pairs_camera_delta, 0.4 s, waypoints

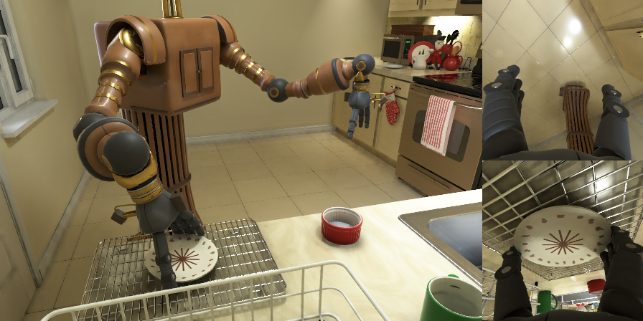R -118 188 657, 34 86 38, 9 -43 90, 126, tips 0 -77 144, 23 76 145, 0 78 145, -23 72 146. L 431 -119 1245, 2 92 39, -53 34 -77, 126, tips 0 76 145, 23 -74 147, 0 -74 147, -23 -74 147. Camera 1377, -2 -92 -39

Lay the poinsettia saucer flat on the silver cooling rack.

R: position x=+0 y=+0 z=+0 rotation rx=+0.0 ry=+0.0 rz=+0.1 thumb thumb_x=+0 thumb_y=-1 thumb_z=-1 index index_x=+0 index_y=+1 index_z=+0 middle middle_x=+0 middle_y=+2 middle_z=-1 ring ring_x=+0 ring_y=+2 ring_z=+0 | L: position x=+0 y=+0 z=+0
